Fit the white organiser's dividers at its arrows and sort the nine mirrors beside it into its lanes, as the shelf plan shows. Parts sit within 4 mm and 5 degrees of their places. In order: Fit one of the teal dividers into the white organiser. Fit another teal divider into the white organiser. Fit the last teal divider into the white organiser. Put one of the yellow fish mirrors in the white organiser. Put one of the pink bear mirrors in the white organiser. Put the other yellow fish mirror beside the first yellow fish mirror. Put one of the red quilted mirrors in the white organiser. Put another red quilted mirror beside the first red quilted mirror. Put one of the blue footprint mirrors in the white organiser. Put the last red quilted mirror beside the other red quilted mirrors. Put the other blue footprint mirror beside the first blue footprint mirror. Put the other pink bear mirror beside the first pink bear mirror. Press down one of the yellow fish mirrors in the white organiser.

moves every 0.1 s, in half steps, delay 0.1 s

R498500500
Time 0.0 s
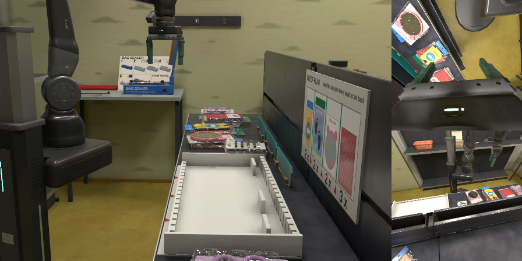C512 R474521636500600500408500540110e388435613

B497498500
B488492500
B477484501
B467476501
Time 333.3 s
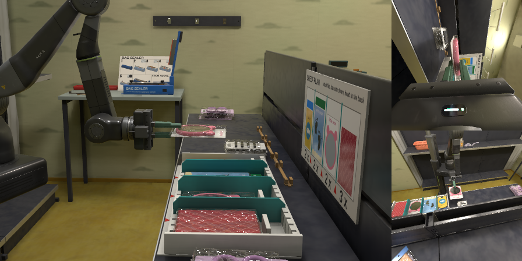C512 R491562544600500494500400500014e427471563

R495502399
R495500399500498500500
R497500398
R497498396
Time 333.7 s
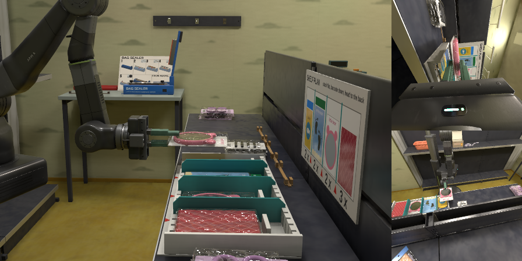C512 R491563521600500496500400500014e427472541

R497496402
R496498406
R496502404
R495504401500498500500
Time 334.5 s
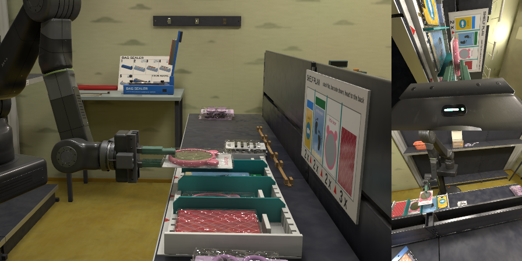C512 R491563477600500497500400500014e416477507

R494500413500500498500
R495504427
R496510444500500500500
R499512458
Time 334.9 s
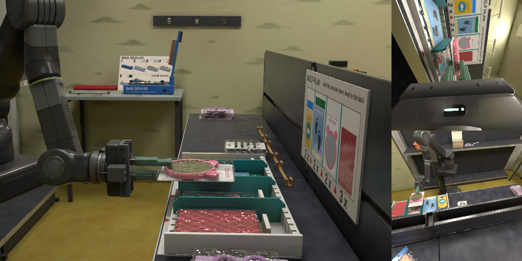C512 R490564461600500497500400499014e412482497

R498510472
R499506484
R498502494
hold
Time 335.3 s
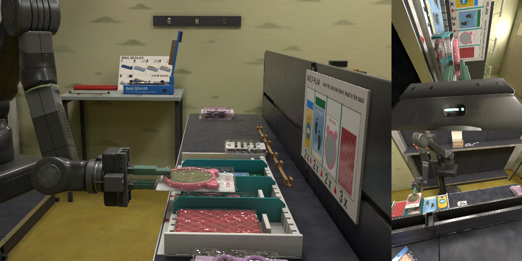C512 R490566456600500497500400499014e411485493

hold
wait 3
R500498506
hold
hold
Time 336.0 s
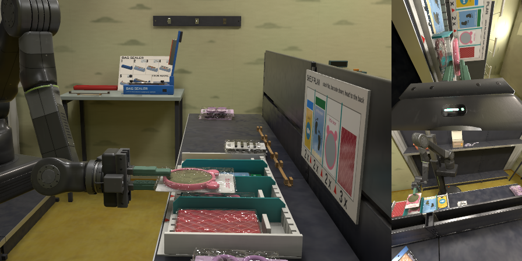C512 R490566456600500497500400499014e411485494

hold
R500502502498498500500
R500510502
R498518500
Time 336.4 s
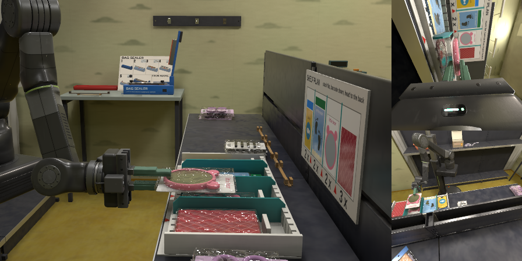C512 R490567456600500498500400500014e412486493

R498522500
R498524502500498500500
R500524504
R500518502
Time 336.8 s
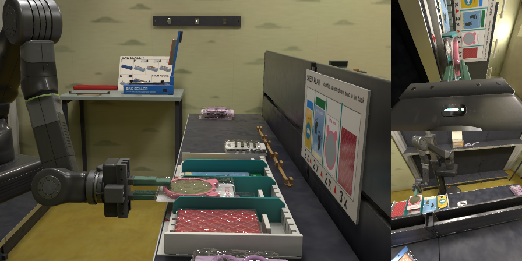C512 R490573456600500499500400500014e413490491

R500512502
hold
hold
R500498504
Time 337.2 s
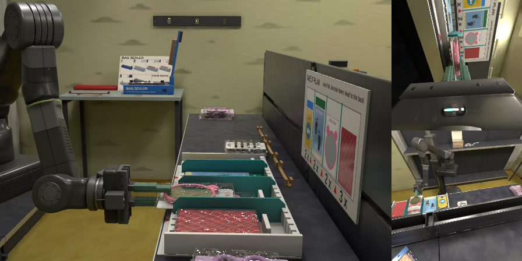C512 R490575456600500499500400500014e414492490

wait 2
R498500500
R498502500
R500502500
R500502502
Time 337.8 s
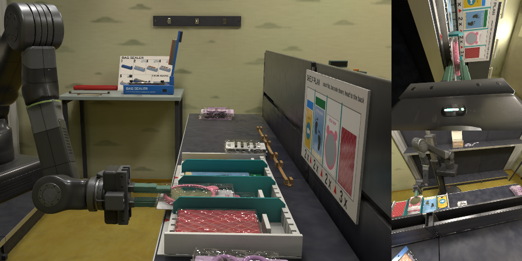C512 R490575456600500499500400500014e414492490

R500504502
R500504502
R500504502
R498506502
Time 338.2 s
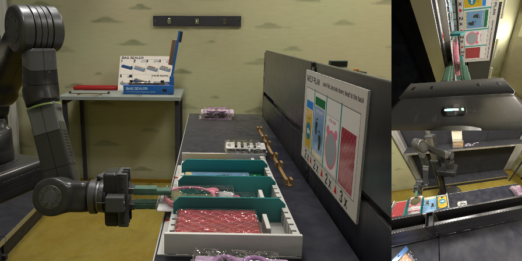C512 R490576456600500499500400500014e414493489

R498498502500500500500
hold
hold
hold
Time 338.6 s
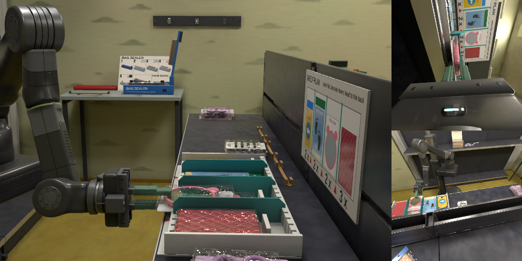C512 R490576455600500499500400500014e414493489

R500498504
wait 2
R500498504
R500498506
hold
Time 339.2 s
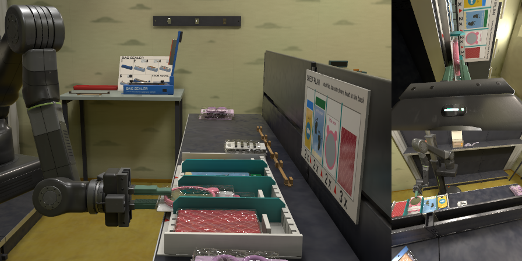C512 R490576456600500499500400500014e414493490

R500496506
hold
hold
hold
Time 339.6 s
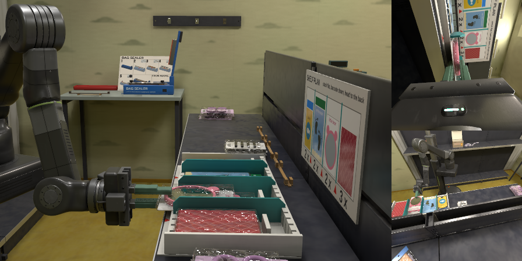C512 R490576456600500499500400500014e415493490

R500498502500500500514
R500498504500500500508
hold
hold
hold
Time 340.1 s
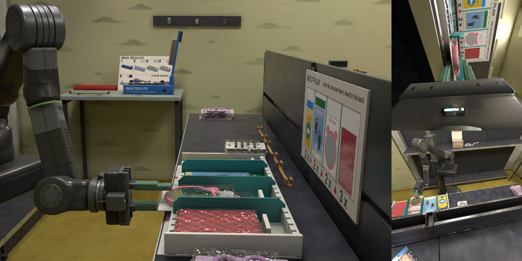C512 R490576457600500499500400500022e415493490

hold
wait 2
R490498501
R480498503
R474498502
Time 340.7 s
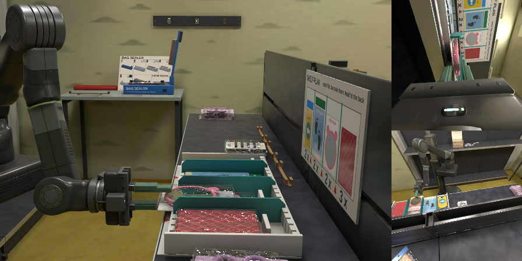C512 R489576457600500499500400500022e414492489

R474496504
R474496504
R474498504
R480496503500500504500
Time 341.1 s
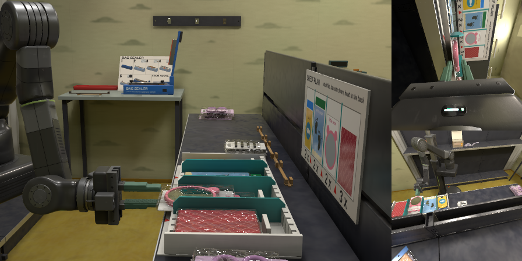C512 R484576457600500499500400500022e411491488

R488490503499500508500
R494486504499500512500
R500484502499500512500
R500486502499500512500
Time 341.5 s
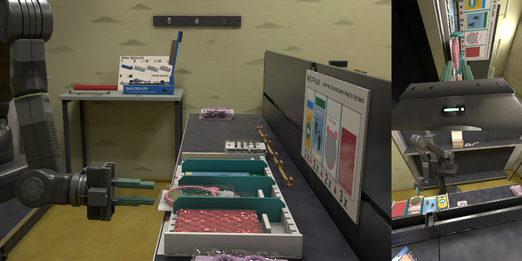C512 R481574457600507499507400500022e408485490

R500488502499500510500
R500494502500502506500
R500496502
R500498504
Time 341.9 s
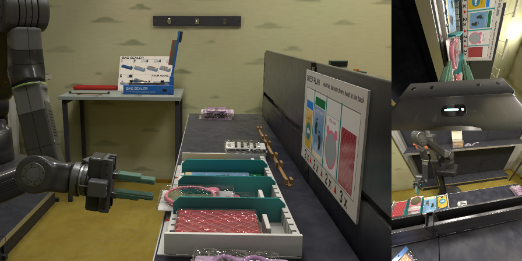C512 R482572457599512498512401500022e407482492

hold
hold
R502498502
R506498502
R508498503
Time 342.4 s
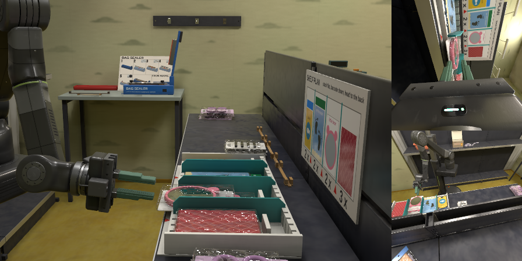C512 R482572457599512498512401500022e407482492

R510500503
R512500501
R512498501
R510498503
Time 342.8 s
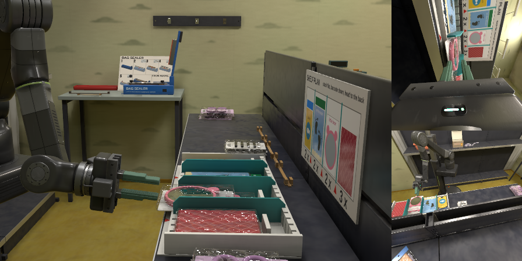C512 R485572457599512498512401500022e408483492

R512498503
R512498503
R512498501
R510498501
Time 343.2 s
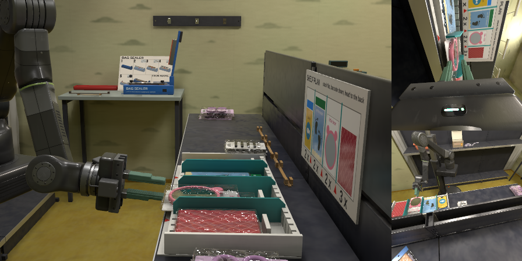C512 R487572457599512498512401500022e410483493

R510498503
R510498503
R510498503
R510498503
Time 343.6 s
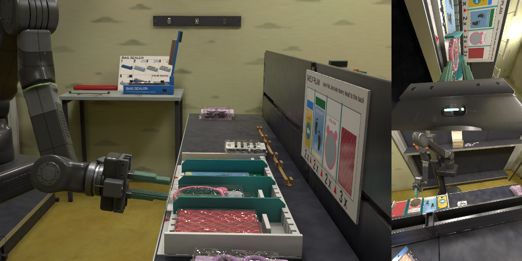C512 R490572457599512498512401500022e411484494

R510500503
R510500501
R512498501
R512496503
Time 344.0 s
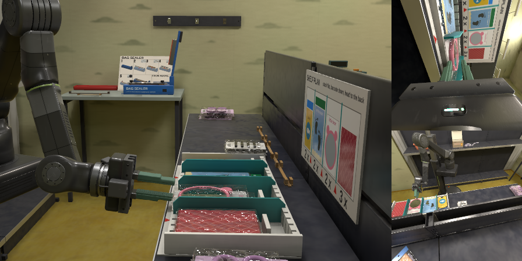C512 R492572456599512498512401500022e412485494

R510496503
R508498503
R508498503
R508498503
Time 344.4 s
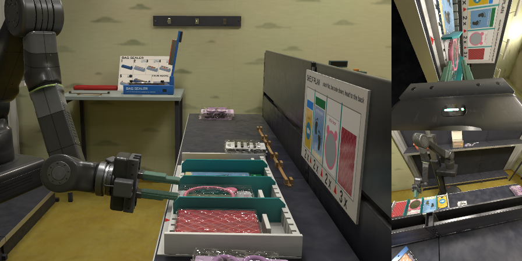C512 R495572456599512498512401500022e413485495

R508498503
hold
hold
hold
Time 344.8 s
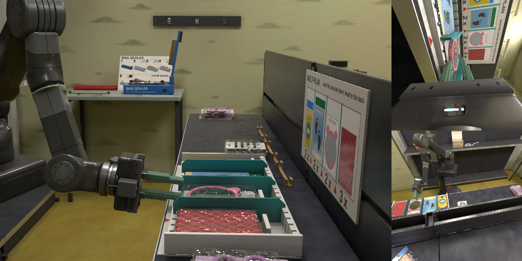C512 R496572456599512498512401500022e413485495

R494496504
R488494505
R475488508
R467482514500498502500
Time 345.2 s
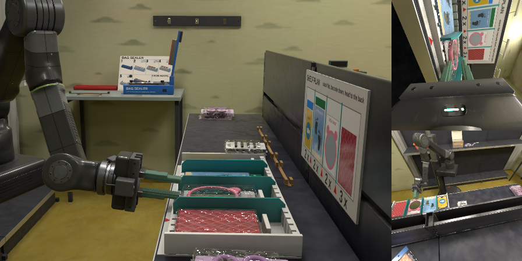C512 R493571457599512498512401500022e412484495

R468478522502498504500
R478476535501500508500
R495474552499500512500
R510474565499500516500
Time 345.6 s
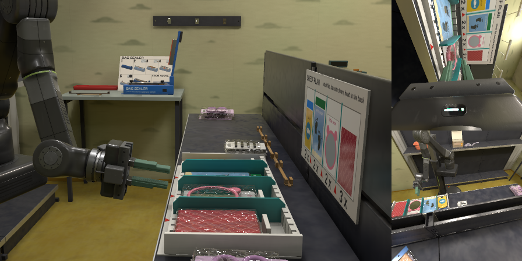C512 R489566464598518498518402500022e408475501

R517476569501500518500
R521476570501500516500
R525478570501500516500
R527482570501500516500
